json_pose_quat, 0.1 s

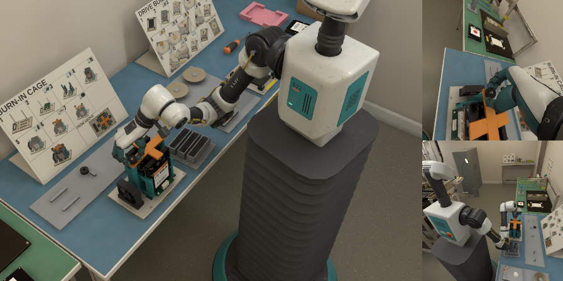R 422 -334 1056, 0 0 -100, 93 -38 0, 24, tips 14 27 124, 24 63 125, 7 68 125, -10 43 56, -22 42 51. Base. Camera 893 484 2154, -47 -48 -74, -72 70 1
{"arm": {"position": [0.422, -0.334, 1.056], "rotation": [0.002, 0.830, 0.558, 0.000], "gripper": 0.024, "thumb": [0.014, 0.027, 0.124], "index": [0.024, 0.063, 0.125], "middle": [0.007, 0.068, 0.125], "ring": [-0.010, 0.043, 0.056], "little": [-0.022, 0.042, 0.051]}, "base": [0.000, 0.000, 0.000]}

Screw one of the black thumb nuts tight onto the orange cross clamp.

{"arm": {"position": [0.420, -0.334, 1.055], "rotation": [0.001, 0.789, 0.615, 0.001], "gripper": 0.034, "thumb": [0.013, 0.021, 0.124], "index": [0.023, 0.071, 0.125], "middle": [0.007, 0.074, 0.125], "ring": [-0.010, 0.043, 0.059], "little": [-0.022, 0.040, 0.055]}}
